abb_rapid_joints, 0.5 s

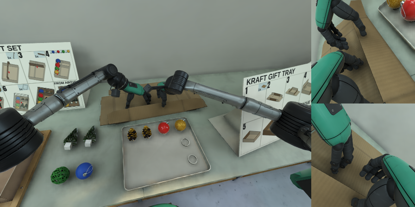R joints 63 49 -67 104 -146 67 -123, 572 -172 42, 6 -1 -100, 100 0 6, 47, tips 15 16 125, 21 77 125, 4 78 125, -13 78 122, -28 80 110. L joints 78 7 -75 47 98 -62 -59, 588 -56 17, 1 0 -100, -5 100 0, 96, tips 15 10 124, 21 -102 125, 3 -100 126, -12 -104 122, -28 -101 104. Torso joints 230. Base. Head -14 38. Camera 139 -20 483, 67 -19 -71, -24 -97 3
T_ROB_R: MoveAbsJ [62.7,48.6,-66.6,104.2,-145.8,67.4,-122.8], vmax, fine, tool0;
T_ROB_R: g_MoveTo 47.0;
T_ROB_R: Set_thumb [14.9,15.7,124.9];
T_ROB_R: Set_index [20.9,77.4,125.5];
T_ROB_R: Set_middle [3.9,77.9,125.4];
T_ROB_R: Set_ring [-12.6,78.1,121.8];
T_ROB_R: Set_little [-27.5,80.1,109.5];
T_ROB_L: MoveAbsJ [77.7,7.1,-75.5,46.6,98.4,-61.9,-58.7], vmax, fine, tool0;
T_ROB_L: g_MoveTo 95.8;
T_ROB_L: Set_thumb [15.5,9.6,123.9];
T_ROB_L: Set_index [20.7,-101.9,125.5];
T_ROB_L: Set_middle [3.3,-100.4,125.7];
T_ROB_L: Set_ring [-12.4,-104.4,121.7];
T_ROB_L: Set_little [-27.6,-101.2,104.0];
Set_torso [230.4];
Set_base [0.0,0.0,0.0];
Set_head [-13.9,38.0];

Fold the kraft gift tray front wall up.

T_ROB_R: MoveAbsJ [62.4,47.9,-66.9,102.8,-147.2,66.0,-122.4], vmax, fine, tool0;
T_ROB_R: g_MoveTo 30.8;
T_ROB_R: Set_thumb [21.9,43.7,117.9];
T_ROB_R: Set_index [20.6,77.8,125.5];
T_ROB_R: Set_middle [3.9,78.0,125.4];
T_ROB_R: Set_ring [-12.6,77.9,121.7];
T_ROB_R: Set_little [-27.5,80.3,109.5];
T_ROB_L: MoveAbsJ [77.9,4.6,-76.5,42.4,98.1,-63.5,-60.1], vmax, fine, tool0;
T_ROB_L: g_MoveTo 96.0;
T_ROB_L: Set_thumb [15.5,9.7,124.1];
T_ROB_L: Set_index [20.7,-103.4,125.3];
T_ROB_L: Set_middle [8.2,-100.7,126.8];
T_ROB_L: Set_ring [-12.3,-103.7,121.6];
T_ROB_L: Set_little [-27.9,-102.8,103.7];
Set_base [-0.2,0.0,0.0];
